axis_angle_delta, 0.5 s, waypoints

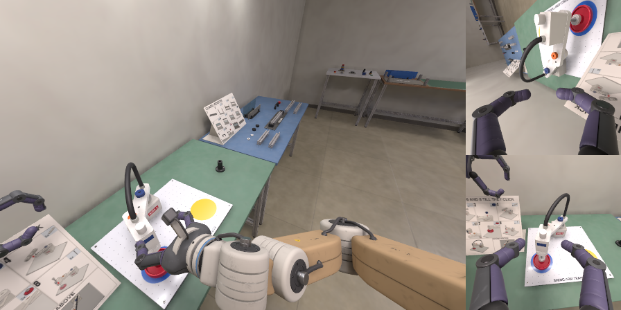R 348 96 308, 66 62 -42, 69 -73 0, 60, tips 0 -39 146, 0 38 147. L 421 340 328, 64 -48 -60, -38 49 -79, 37, tips 0 27 130, 0 -27 131. Base. Camera 102 -16 665, 79 -18 -58, -22 -98 0

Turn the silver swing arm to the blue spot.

done
